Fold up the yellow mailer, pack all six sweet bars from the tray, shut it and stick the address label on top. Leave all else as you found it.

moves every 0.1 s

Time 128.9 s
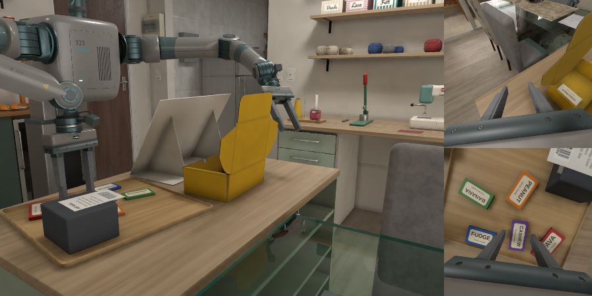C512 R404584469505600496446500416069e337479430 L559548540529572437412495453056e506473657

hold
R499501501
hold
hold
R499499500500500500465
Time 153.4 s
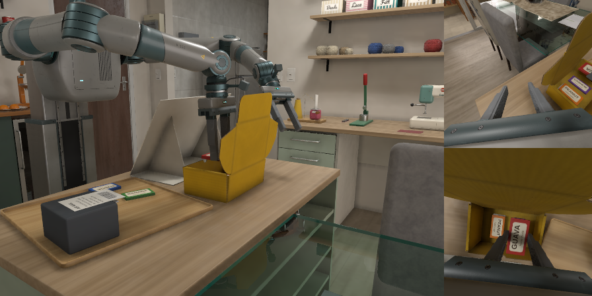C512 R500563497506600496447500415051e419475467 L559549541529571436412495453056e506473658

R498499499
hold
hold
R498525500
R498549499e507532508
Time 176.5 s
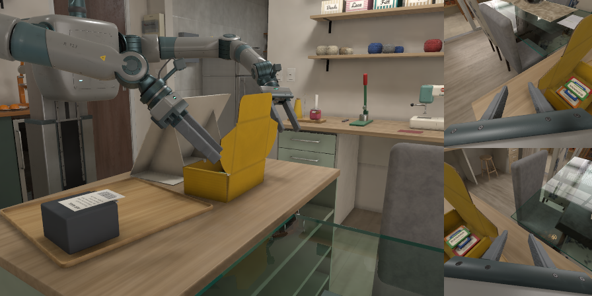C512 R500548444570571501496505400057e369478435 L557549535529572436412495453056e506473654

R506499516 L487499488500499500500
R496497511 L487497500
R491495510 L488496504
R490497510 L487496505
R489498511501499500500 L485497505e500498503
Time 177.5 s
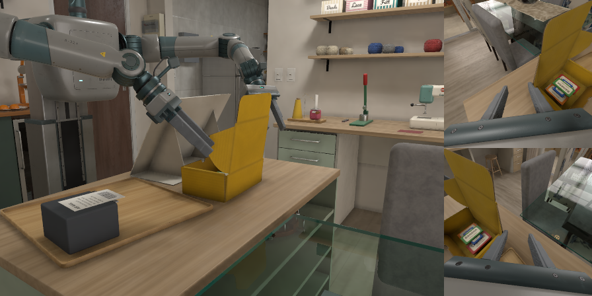C512 R494547456570571504500506400056e366477434 L543547535527572435410495457055e506471657

R502499522502482499500 L481499490498517502500
R506500518502479499500 L486499488498521502500
R508500515502478498500e509520503 L490499487498522501500e503527494
R509499513503478498500e510534504 L491499487497523501500e501543493
R508498513503477498500e513543507 L491499487497524502500e500553490
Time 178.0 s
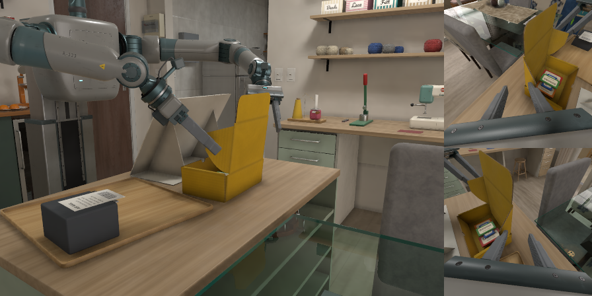C512 R497547463566570528531508405057e368481435 L538547530503570429401492487056e506477656

R511498515503472498500e525549513 L491499484497528502500e499556474
R513499517503467498500e541544520 L491500481496533502500
R514499518504464497500 L490500480496535503500
R513499517504466497500 L490500481496534503500
R512499517504470497500 L489499482496529502500
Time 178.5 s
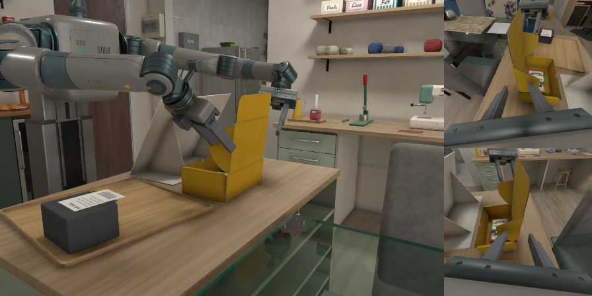C512 R502547469546566559572511432057e384497443 L536547522466566433407488535056e506495638

R512498519502479498500 L487499481497521501500
R512498521501487499500 L485499481498513500500
R511499520 L486499482
R509499517 L488499485
R506499510 L493499491
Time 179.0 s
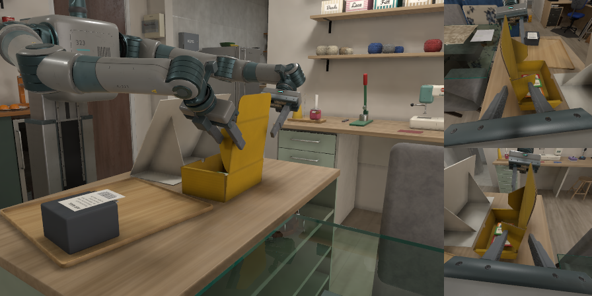C512 R507547477537564568582511445057e399498452 L531547514455564437414489550056e504497621

L496500496
hold
hold
R499499501
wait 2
R501500500501500501460 L500500499501500501460
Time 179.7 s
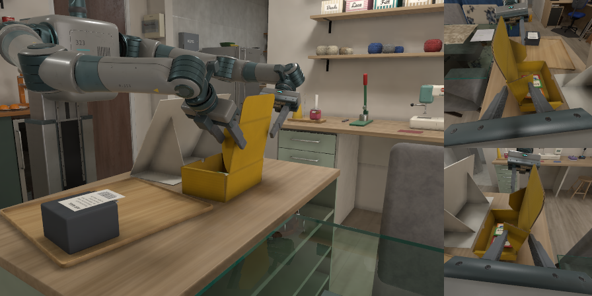C512 R508547477537564567582511444057e400498453 L530547514456564437414489550054e504497620

R503500498501499502460 L502500498502500502460
R505500498502499503460 L503500497502499503460
R505500499502499503490 L503500497502499503500
R505500499502500503493 L503500497502499503500
R504500499501500503493 L503500497502499503500
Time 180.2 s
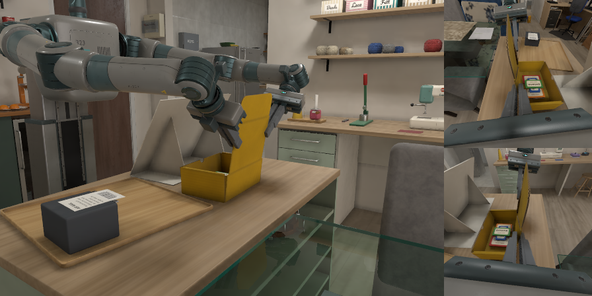C512 R510548475533564570582516446007e407497458 L532548512452564440415483550005e502496613

R503499500501500502500 L502500497
hold
hold
R499499503 L499500499500498499500
hold
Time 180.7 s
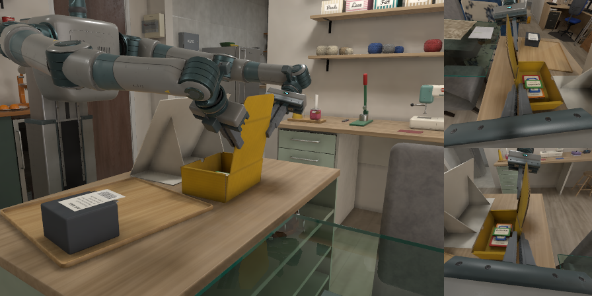C512 R511548475532564570582518446007e411496461 L533548512451563440415482549005e501496609

hold
hold
L499500499500498499540
L499500499500498499540
L499499500500499500540
L499498502500499500540
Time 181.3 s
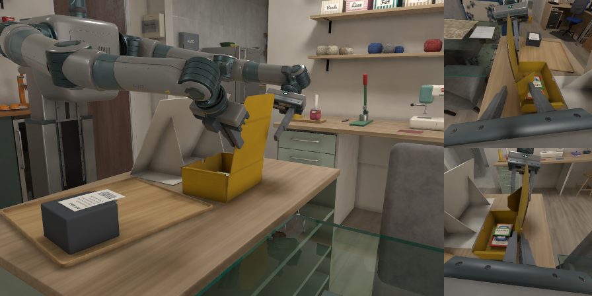C512 R511548475532564570582518446007e411496461 L533548512452564439414482548066e501496610

hold
hold
L501494505
L506487511
R497500502498500497500 L511481517
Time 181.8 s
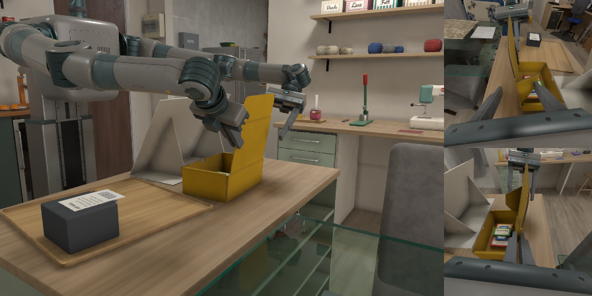C512 R511548475532564570582518446007e411496461 L534547512453564439414482548085e502495611

R493500504495500493500 L513479520
R490500506493501489500e462509471 L513480520
R488500507492501487500e458507470 L512481519
R488500507492500487500 L507481515501500498500
R489501507492500487500 L498481511503500494500e506484521
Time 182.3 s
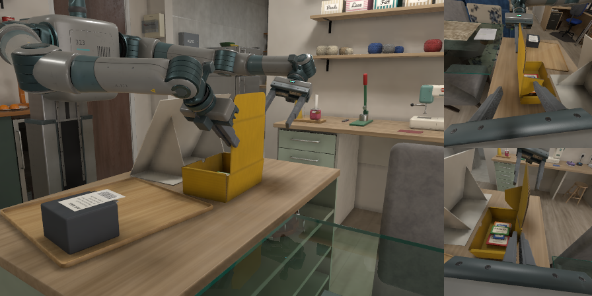C512 R508547477542564564584500445007e396499450 L540538521453564439414482548085e503490614

R489501507493500488500 L489481509504500490500
R490502507493500489500 L485481508504500488500
R490502506493500489500 L484481507504499488500
R489503507492500487500 L482477507506499486500
R486505508489500482500 L477470509508499481500
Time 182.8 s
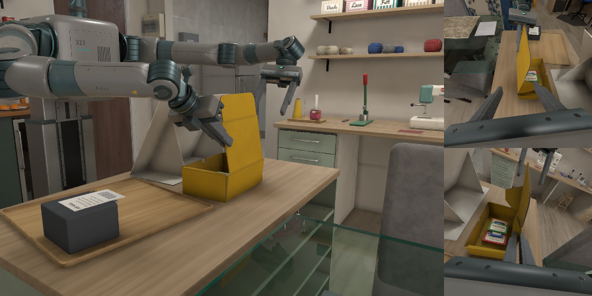C512 R505548479552563558582481446007e382502443 L536531523464574443412493546085e507482630

R484508510487500478500 L470464507509499476500
R482511511485500475500e456519490 L464465498510499473500e498449511
R483511510485500476500 L461472485510499474500e495449490
R488508507490500483500 L462484468509499478500
L464495457508499482500
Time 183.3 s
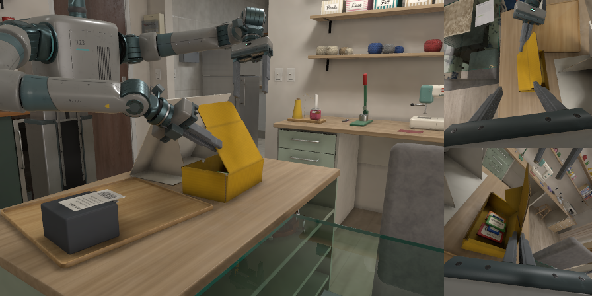C512 R498551483573551546568444454007e365508439 L520518520498590456413520545085e506461634

L465502451507499484500
L466504449506500485500e483480434
L465504449505500485500
R499501501499500500500 L466505456505500487500
R498502501498500498500 L468510477503499491500
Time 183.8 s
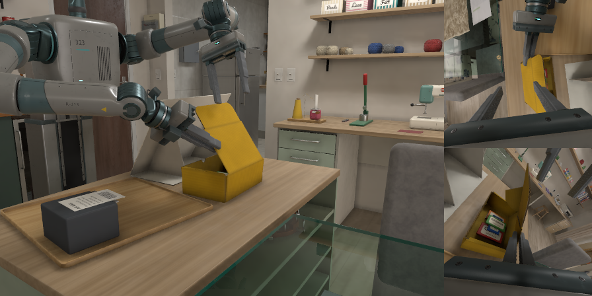C512 R498551483574550546567442454007e364509438 L507519500517592464418534547085e499452607

R497503502497500496500 L472517499
R496504503496501495500 L476522514
R496504504496501494500 L478525517
R496504504496500493500 L480528515e504512503
R497503503496500493500 L483532512e503514500
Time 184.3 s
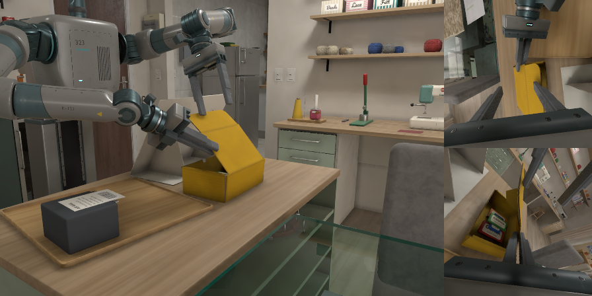C512 R496554484577546543563435458007e361511438 L495529500523591466420538547085e499454604

R498501502496500493500 L487534508
R498500502497501494500 L492535506
R498498503498500495500 L498533503
R497498504499500496500 L502531500
R498498504499500497500 L506527497
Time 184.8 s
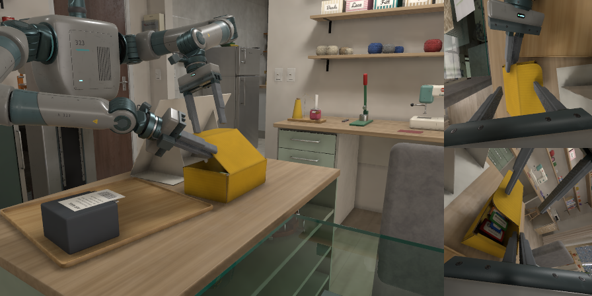C512 R495555484581542541557427461007e358513438 L492543502522592467420537547086e500461604

R498498505499500498500 L509523495
R498499505499500498500 L511519494
R498499505499500497500 L513516494
R498500505 L514513493
R498500505500499498500 L513510493e498507493
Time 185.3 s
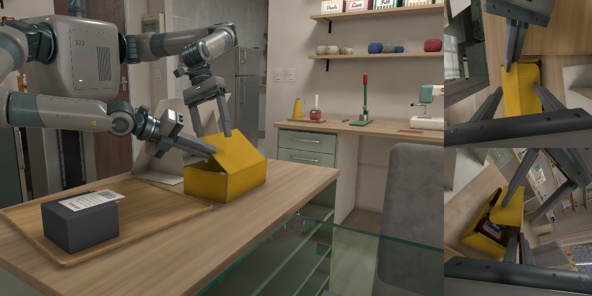C512 R495555484583540539554424463006e357514438 L496551499522592467420536547086e500467602

L510505495e498503494
R498500504 Le499502497
hold
hold
R498500504499500499500 L501503499499505499500
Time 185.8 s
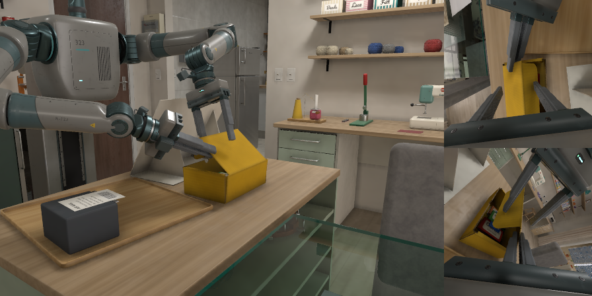C512 R495555485583539540553424463006e357514439 L498553498522592467420537547086e500468601

R497502504498500497500 L500507498499508499500
R496505505496500494500 L499511499499508499500
R494508506494500492500 L498513501
R494509507492500490500 L497514502
R494510507492500489500 L497514503
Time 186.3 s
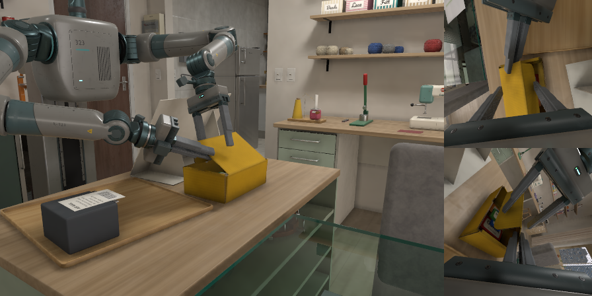C512 R494557485586534537546417467006e354518440 L497557498520591465424537553086e500471601

R495510506492499489500 L497514504
R495510506492499490500 L495513506501500501500
R496508505 L490505516505500507500
R497505505497500497500 L484497526509500512500
L487492523508500511500
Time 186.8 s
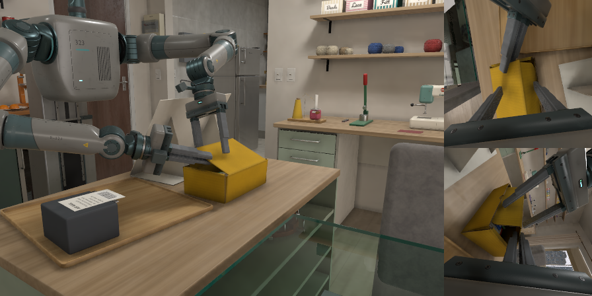C512 R492560486591524534533408477006e351525442 L493562502514594469422529555085e501474603

L491494514
hold
hold
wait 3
L500499502
L501498502
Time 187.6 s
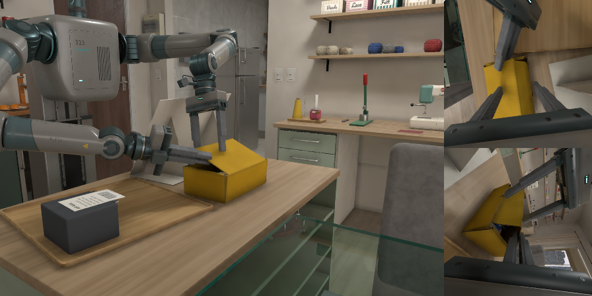C512 R492560486591523534532408477006e350526443 L491560505508596473421523556085e501473604

Le500498500
hold
hold
hold
hold
R499501503500500501516
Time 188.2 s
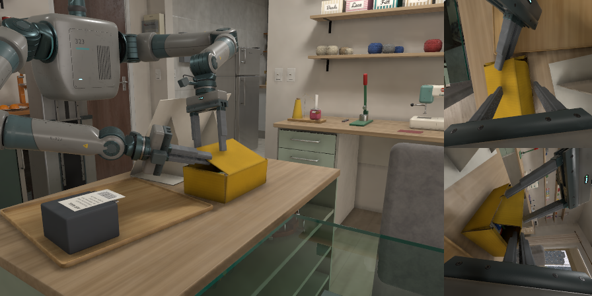C512 R492560486591523534532408477006e351525443 L492560505508596473421523556085e501472604

hold
hold
R499499502500500501500
R496498498e503489493
R491497490e503468484
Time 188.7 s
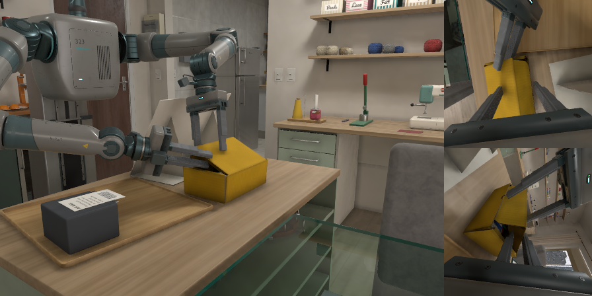C512 R492561486591524534533408477023e350524442 L492560505509596473421523556086e501472604

R484495479e503447477
R477494470e501435476
R479495467501501504500 L498502502
R491496469504503511500 L497505504
R505497471507504517500 L496508505500501501500
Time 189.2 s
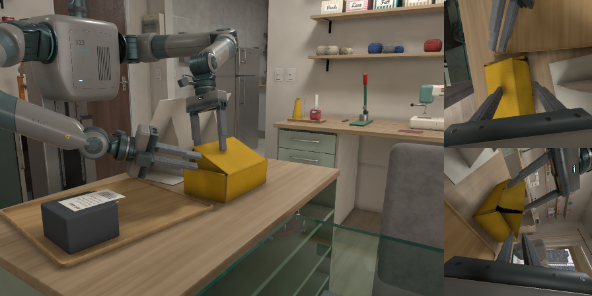C512 R485560475590526534535409476022e351502434 L492560505509596473421523556086e501472604

R515500474508505521500e545434497 L496510505
R521501476508506523500 L497510505
R523502478507507523500 L497510504
R524501481506506520500e570433522 L497509504
R524502486504505517500e567447528 L498508503
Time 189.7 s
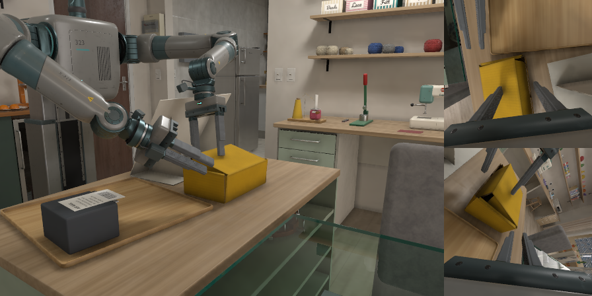C512 R493560464582548532558427462022e374472436 L490564506508596473421523557086e502475605

R524504491504504515500e560465529 L498507503
R525504495504504514500e550479527 L498507502
R525504496505505514500e543492524 L499506502
R526504497505505514500e538501522 L499506502
R526505497505505514500e538506523 L499505502
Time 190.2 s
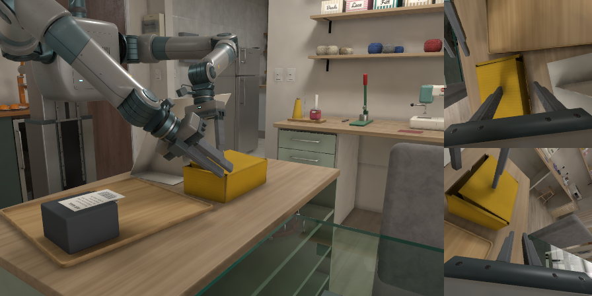C512 R504562460571563531569444454022e394462447 L490567507508596473421523557086e502477605

R528507505505505515500e541509527 L499506502
R531509517505505515500e546511533 L499507502
R531510531504504514500e545514534 L499506502
R528510541503503511500e538513532
R525509546503503508500e532516527 L503499503
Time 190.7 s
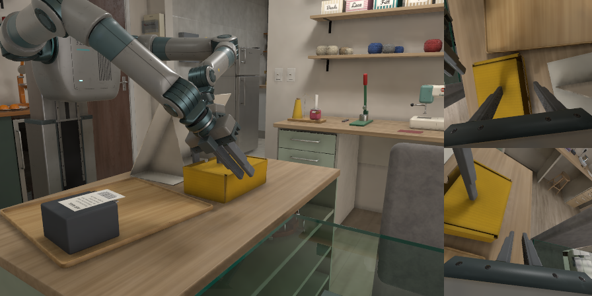C512 R518567468557576533577465447022e411466460 L490570507508596473421523557086e502478605

R523508548503503507500e528516526 L509495505
R514507540502502505500e520513519 L514493504
R502504529501501503500e508508507 L514494499
R492500516500501501500e497501497 L512497495
R488498510e493500493 L509498492
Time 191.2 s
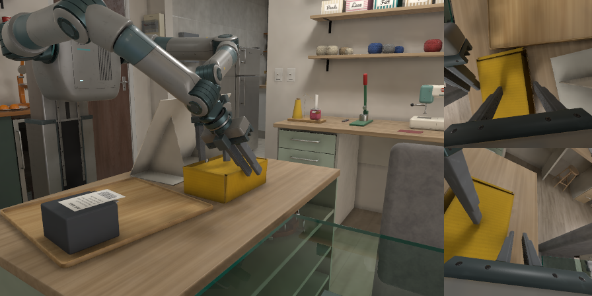C512 R523570484552579533578472444022e417468465 L495569507507596473421522557085e502478606

R490498506e494502494 L506499494
hold
R500499502 L500498500
R505499498 L494498505
R505490492e501513498 L491489507e500490503
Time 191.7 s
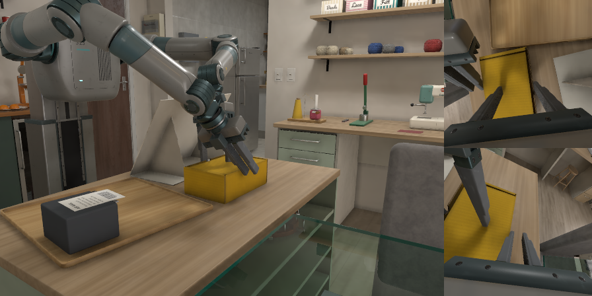C512 R521569484552579533578472443022e415468464 L496569506507596473421522557086e502478605

R501476486e492504491 L490474508e501482504
R497472485e488498489 L493469505
R495480490 L495478503
hold
hold
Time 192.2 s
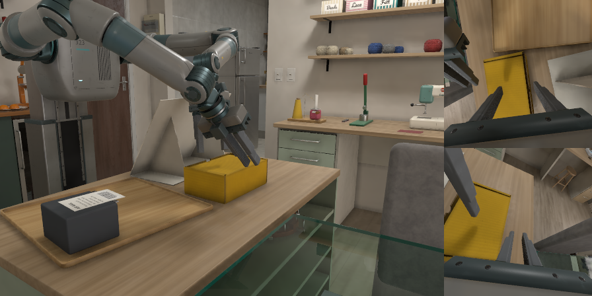C512 R522562480552579533578472444022e411467460 L493560508508596473421523557085e502471607

hold
hold
hold
hold
R498497501 L498499500
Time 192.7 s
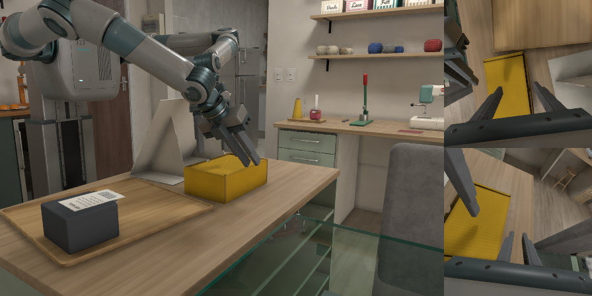C512 R522562480552579533578472444022e411467460 L493560508508596473421522557085e502471607

hold
hold
hold
R483478495498495503514e489491492 L511486517
R467458487495490505500e476480482 L525474533499500500500
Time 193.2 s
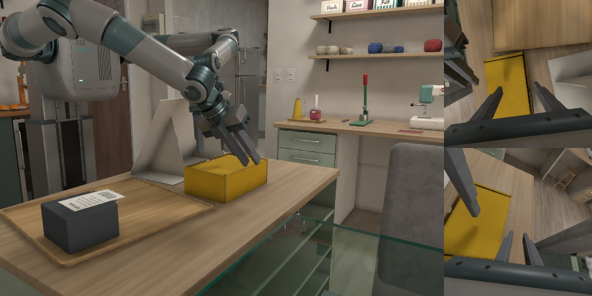C512 R520561479551579533579473445037e410466460 L494560509507596473421522557085e503471608

R450446478491484509500e468472478 L540469543496499503500
R440452475488478512500e472472484 L546474543493499506500
R434468471485472516500e481482490 L553486538489498509500
R432483468482467519500e491489496 L558494533486497511500
R430495466481465521500e496497498 L560499531485496512500
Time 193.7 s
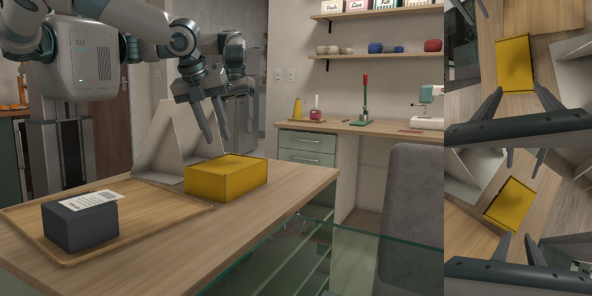C512 R496543468525592530596481479036e398454452 L514550526500592462418521553085e507472636

R430499465480464522500e499498500 L561499530484496513500
R429500465480464522500e498499499 L560499531483496513500
R430498464480463522500e496497499 L556498529484496512500
R430498463480463522500e494498497 L539498520488497508500
R432498462480463522500e491496496 L519498510
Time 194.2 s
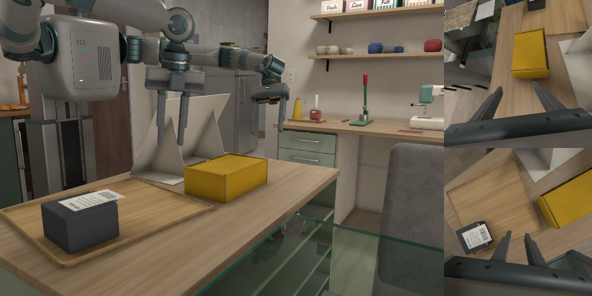C512 R467543452485599502593513534036e394451450 L539550539486580442411517544085e506485653

R432500461480464521500e487500492
R436506462481465521500e487505491 L499498499500500499500
R448525469484472517500e489523488
R464541479489480512500e498532491
R480538489494489507500e503529495
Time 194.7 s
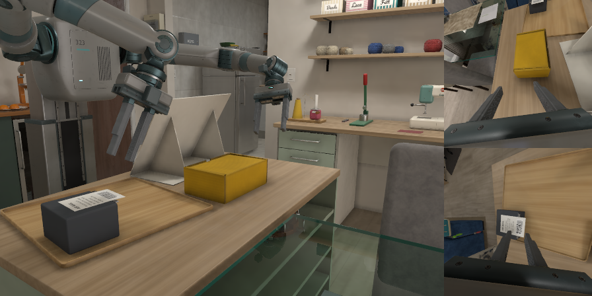C512 R442550437468588466562547563036e388455445 L540550540486579440411517543085e506486653

R492521495
L499499501
hold
hold
hold
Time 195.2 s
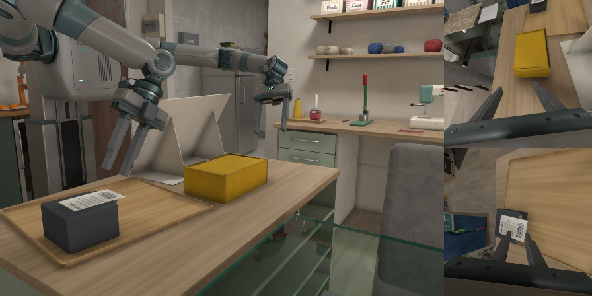C512 R441556436467587463558550565036e388459445 L540550540486579440411517543085e506486653

hold
R500500500
R500500500 L499499499
hold
hold
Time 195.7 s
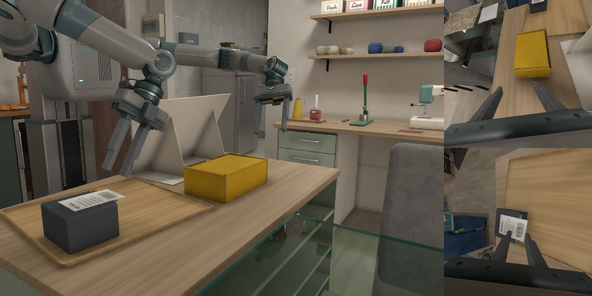C512 R441556435467587463558550565036e388459445 L540550539486579440411517543085e506486653

hold
R494514497 L499499501
R491528494e497528494
R490536493e498534494
R492532494e500531496
R494519495
